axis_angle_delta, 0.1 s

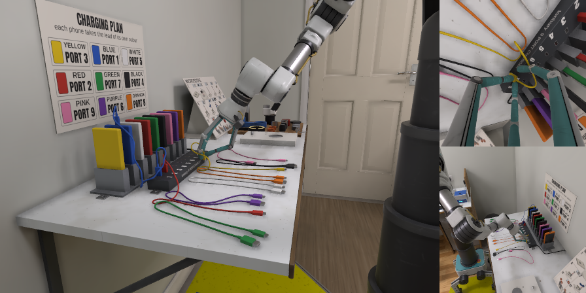R 531 -265 37, 56 -6 -83, 83 8 55, 20, tips 0 -4 196, 28 1 199, -11 13 204. Base. Camera 214 562 286, 30 -92 -25, -95 -30 -2

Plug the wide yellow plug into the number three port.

position: 0.5 0.0 -0.1; rotation: 0.22 -0.97 0.08 0.3; gripper: 1.7; thumb: 0.0 0.2 0.2; index: 0.0 0.0 0.0; middle: 0.0 -0.1 0.0
base: 0.0 0.0 0.0
